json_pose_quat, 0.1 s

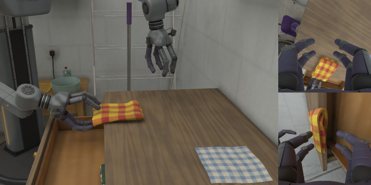R 665 -131 777, 66 67 -34, -24 -24 -94, 71, tips 22 -45 176, 22 45 176, -22 45 176, -22 -46 176. L 812 144 934, 13 13 -98, 93 -35 7, 59, tips 22 39 176, 22 -39 176, -22 -39 176, -22 39 176. Camera 1467 -866 1314, -57 73 -38, 79 62 1
{"right": {"position": [0.665, -0.131, 0.777], "rotation": [0.531, -0.756, 0.314, -0.219], "gripper": 0.071, "thumb": [0.022, -0.045, 0.176], "index": [0.022, 0.045, 0.176], "middle": [-0.022, 0.045, 0.176], "ring": [-0.022, -0.046, 0.176]}, "left": {"position": [0.812, 0.144, 0.934], "rotation": [0.016, -0.816, -0.571, -0.089], "gripper": 0.059, "thumb": [0.022, 0.039, 0.176], "index": [0.022, -0.039, 0.176], "middle": [-0.022, -0.039, 0.176], "ring": [-0.022, 0.039, 0.176]}}

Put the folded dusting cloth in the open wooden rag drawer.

{"right": {"position": [0.681, -0.114, 0.779], "rotation": [0.530, -0.757, 0.315, -0.219], "thumb": [0.022, -0.046, 0.176], "index": [0.022, 0.046, 0.176], "middle": [-0.022, 0.046, 0.176]}, "left": {"position": [0.813, 0.144, 0.934], "thumb": [0.022, 0.040, 0.176], "index": [0.022, -0.040, 0.176], "middle": [-0.022, -0.039, 0.175]}}
